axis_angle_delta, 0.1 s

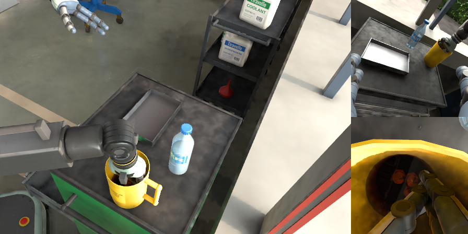R 711 -252 1026, 11 9 -99, 92 -40 7, 0, tips 0 21 144, 12 22 157, -12 19 157. L 663 201 1226, 51 -77 -37, -64 -63 43, 126, tips 0 75 145, 12 -74 147, -12 -74 147. Camera 654 -607 1720, 27 60 -75, 95 -29 10

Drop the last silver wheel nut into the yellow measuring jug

right position: -0.1 0.0 3.3; thumb: 0.0 1.7 -1.2; index: 0.0 -1.2 -0.2; middle: 0.0 -1.0 -0.1
left position: 0.0 0.0 0.0
